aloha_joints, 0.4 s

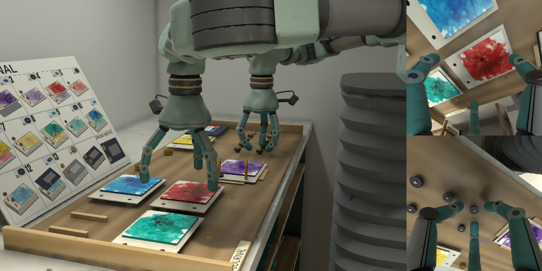R joints 74 41 -85 120 -140 111 132, 413 -169 36, 0 0 -100, 0 100 0, 42, tips 0 -30 147, 25 14 147, -25 15 146. L joints 88 43 -97 108 -125 100 -56, 477 215 68, 0 2 -100, 0 -100 -2, 131, tips 0 73 147, 64 -36 147, -63 -37 147. Torso joints 332. Base. Camera 201 937 325, 31 -92 -23, -95 -32 0
[1.543, 0.757, -1.692, 1.877, -2.188, 1.752, -0.982, 0.92, 0.000, 0.073, 0.147, 0.064, -0.036, 0.147, -0.063, -0.037, 0.147, 1.284, 0.720, -1.481, 2.097, -2.438, 1.939, 2.304, 0.29, 0.000, -0.030, 0.147, 0.025, 0.014, 0.147, -0.025, 0.015, 0.146, 0.332, 0.000, 0.000, 0.000]

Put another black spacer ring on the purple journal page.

[1.543, 0.757, -1.692, 1.877, -2.188, 1.752, -0.982, 0.92, 0.000, 0.073, 0.147, 0.064, -0.037, 0.147, -0.063, -0.037, 0.147, 1.259, 0.719, -1.489, 2.086, -2.458, 1.919, 2.308, 0.30, 0.000, -0.029, 0.147, 0.025, 0.014, 0.147, -0.024, 0.014, 0.146, 0.332, 0.000, 0.000, 0.000]
